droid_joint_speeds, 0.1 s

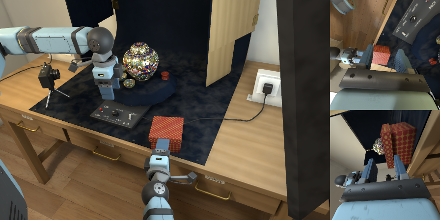R joints 38 -4 -76 84 -33 -17 -22, 494 299 77, 47 88 1, 0 1 -100, 43. L joints 113 92 -107 130 93 -95 10, 380 476 230, 0 0 -100, 47 88 0, 54. Torso joints 220. Camera 323 -236 691, 25 74 -63, 93 -35 -4

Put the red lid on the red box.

[0.06, 0.27, -0.11, 0.44, 0.16, -0.22, -0.05, 0.54, 0.00, 0.01, 0.00, 0.00, 0.00, 0.00, -0.01, 0.42, -0.001]
